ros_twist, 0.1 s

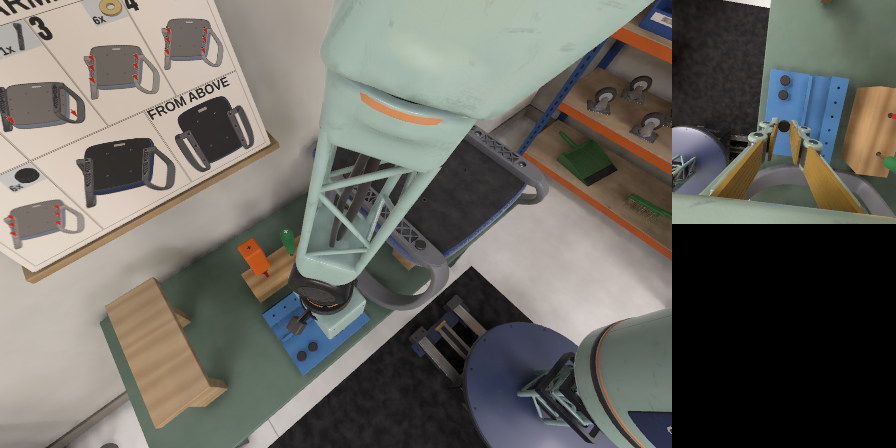R 456 -554 99, 1 -1 -100, -1 -100 1, 22. Base. Camera 544 -409 841, -31 -39 -87, -78 63 -1

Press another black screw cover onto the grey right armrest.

twist: {linear: {x: -0.155, y: -0.053, z: 0.179}, angular: {x: 0.00, y: 0.00, z: 0.00}}
gripper: {position: 0.014}
cmd_vel: {linear: {x: 0.000, y: 0.000}, angular: {z: 0.00}}
